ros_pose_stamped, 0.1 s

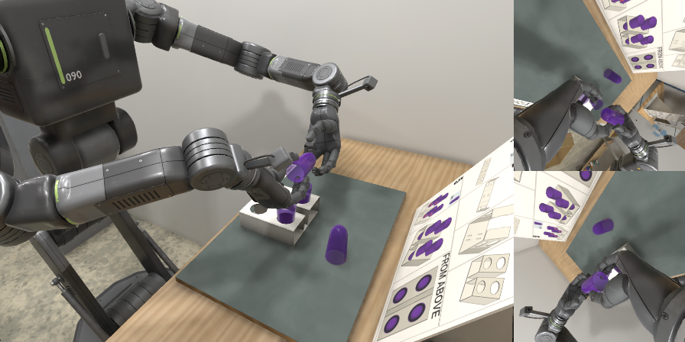R 558 58 1022, 2 100 -5, 34 -5 -94, 32, tips 15 22 124, 25 69 125, 6 69 125, -10 41 57, -22 41 51. L 561 140 1022, 0 -100 0, -34 0 94, 56, tips 15 -12 124, 23 -82 126, 6 -82 126, -10 -40 66, -22 -40 59. Base. Camera 789 -456 1359, -46 73 -52, 85 52 -3
right_pose: {position: {x: 0.5579, y: 0.0578, z: 1.0217}, orientation: {x: -0.714, y: -0.120, z: -0.125, w: 0.678}}
right_gripper: {position: 0.0318}
right_thumb: {thumb_x: 0.0147, thumb_y: 0.0221, thumb_z: 0.1241}
right_index: {index_x: 0.0246, index_y: 0.0689, index_z: 0.1254}
right_middle: {middle_x: 0.0061, middle_y: 0.0689, middle_z: 0.1248}
right_ring: {ring_x: -0.0099, ring_y: 0.0413, ring_z: 0.0567}
right_little: {little_x: -0.0218, little_y: 0.0414, little_z: 0.0515}
left_pose: {position: {x: 0.5610, y: 0.1398, z: 1.0215}, orientation: {x: 0.695, y: -0.122, z: 0.124, w: 0.697}}
left_gripper: {position: 0.0559}
left_thumb: {thumb_x: 0.0150, thumb_y: -0.0115, thumb_z: 0.1245}
left_index: {index_x: 0.0234, index_y: -0.0823, index_z: 0.1258}
left_middle: {middle_x: 0.0060, middle_y: -0.0825, middle_z: 0.1257}
left_ring: {ring_x: -0.0098, ring_y: -0.0403, ring_z: 0.0655}
left_little: {little_x: -0.0216, little_y: -0.0395, little_z: 0.0590}
base: {forward: 0.0000, left: 0.0000, turn_left: 0.000}

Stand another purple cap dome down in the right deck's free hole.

right_pose: {position: {x: 0.5465, y: 0.0552, z: 1.0242}, orientation: {x: -0.772, y: -0.162, z: -0.112, w: 0.604}}
right_gripper: {position: 0.0169}
right_thumb: {thumb_x: 0.0171, thumb_y: 0.0475, thumb_z: 0.1171}
right_index: {index_x: 0.0227, index_y: 0.0563, index_z: 0.1222}
right_middle: {middle_x: 0.0054, middle_y: 0.0573, middle_z: 0.1209}
right_ring: {ring_x: -0.0100, ring_y: 0.0424, ring_z: 0.0561}
right_little: {little_x: -0.0212, little_y: 0.0411, little_z: 0.0517}
left_pose: {position: {x: 0.5614, y: 0.1939, z: 1.0208}, orientation: {x: 0.695, y: -0.122, z: 0.124, w: 0.698}}
left_gripper: {position: 0.0562}
left_thumb: {thumb_x: 0.0151, thumb_y: -0.0111, thumb_z: 0.1245}
left_index: {index_x: 0.0233, index_y: -0.0823, index_z: 0.1259}
left_middle: {middle_x: 0.0060, middle_y: -0.0826, middle_z: 0.1257}
left_ring: {ring_x: -0.0098, ring_y: -0.0403, ring_z: 0.0657}
left_little: {little_x: -0.0214, little_y: -0.0395, little_z: 0.0588}
base: {forward: 0.0000, left: 0.0001, turn_left: 0.000}
